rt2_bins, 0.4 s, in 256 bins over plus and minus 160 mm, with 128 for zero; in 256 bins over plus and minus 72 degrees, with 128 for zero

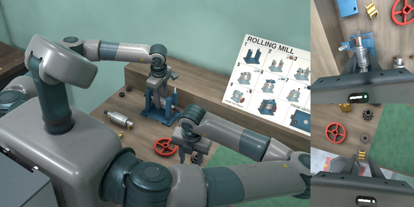R 449 -176 79, 17 3 -98, 16 -99 0, 51. L 690 105 72, 11 -2 -99, -99 1 -11, 42. Base. Camera -285 -491 1008, 65 42 -64, 55 -84 1

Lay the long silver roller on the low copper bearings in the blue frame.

0 128 128 128 128 128 128 154 128 127 125 127 128 128 191 128 128 128
